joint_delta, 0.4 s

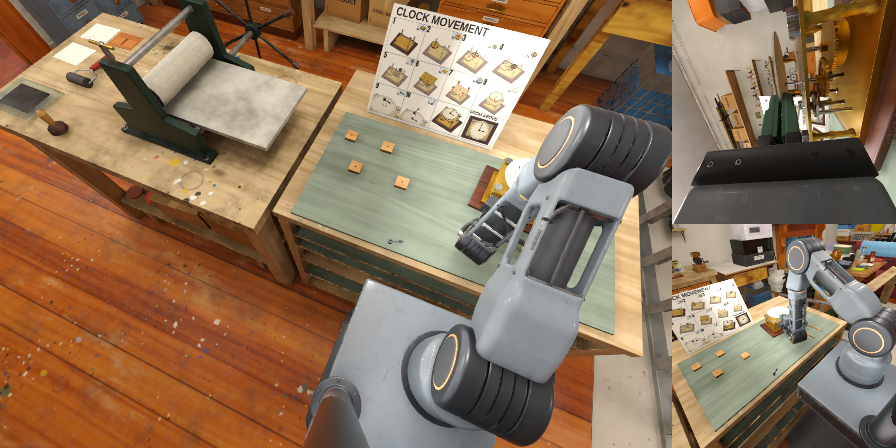R joints 1 52 130 -159 93 91, 525 -78 113, 93 -38 1, 1 0 -100, 2. Torso joints 522. Base. Camera -3 191 729, 40 17 -90, 39 -92 0

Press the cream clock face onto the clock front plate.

R500514493501492502498 B500500500
